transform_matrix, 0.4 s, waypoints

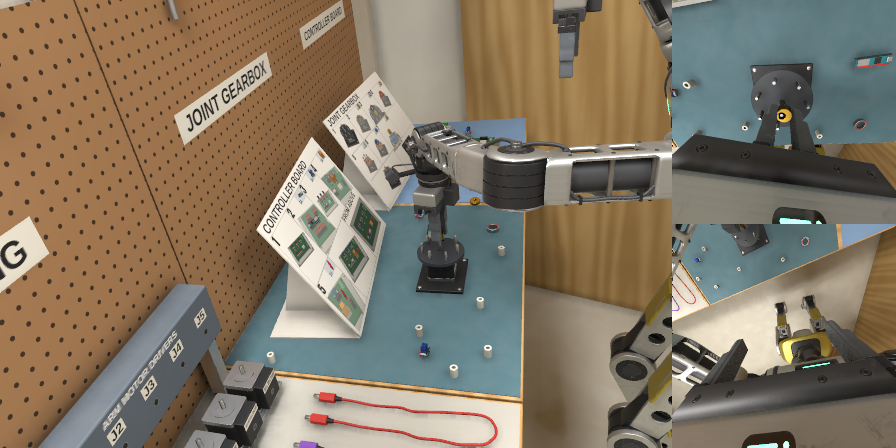R 274 53 440, 0 0 -100, 0 -100 0, 110. L 506 129 115, -1 0 -100, -13 -99 0, 19. Base. Camera 211 1042 728, 44 -75 -50, -90 -41 -18
right matrix: 1.000 0.000 0.000 0.274 0.000 -1.000 0.000 0.053 0.000 0.000 -1.000 0.440; gripper: 0.110
left matrix: 0.991 -0.134 -0.006 0.506 -0.134 -0.991 0.000 0.129 -0.006 0.000 -1.000 0.115; gripper: 0.019
base: 0.000 0.000 0.000

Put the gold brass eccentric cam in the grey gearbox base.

left matrix: 0.991 -0.135 -0.005 0.506 -0.135 -0.991 0.001 0.129 -0.005 0.000 -1.000 0.093; gripper: 0.000
